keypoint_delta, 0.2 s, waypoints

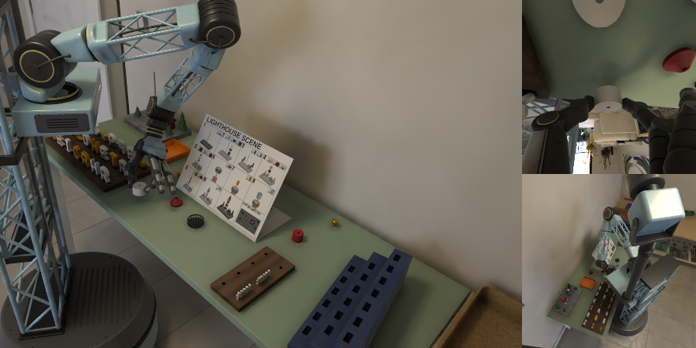R -357 889 1269, -19 82 -55, 89 -10 -45, 42, tips 0 -35 176, 30 118 162, 0 30 178, -30 114 166. Base. Camera 951, 4 54 84, 100 -8 0

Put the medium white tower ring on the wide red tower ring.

R483465546543496474524499509t500510498i500492506m500488497r500496502 B500500500
